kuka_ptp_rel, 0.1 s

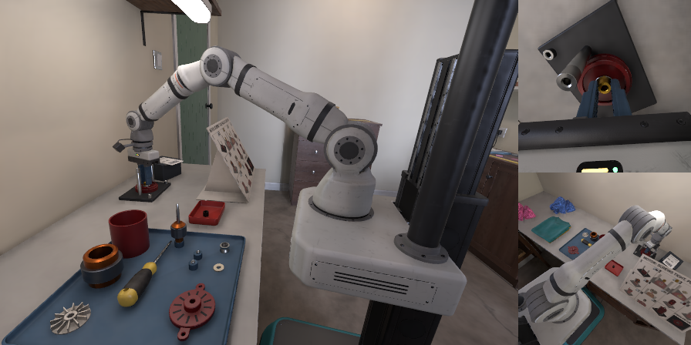R joints 10 60 64 0 56 -88, 741 -126 826, 0 0 -100, 98 -22 0, 17. Torso joints 484. Base. Camera 156 613 1164, 19 -93 -31, -97 -22 6

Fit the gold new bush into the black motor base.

PTP_REL {A1 -0.01, A2 0.03, A3 -0.05, A4 -0.02, A5 0.02, A6 0.02}
GRIP(31.8)
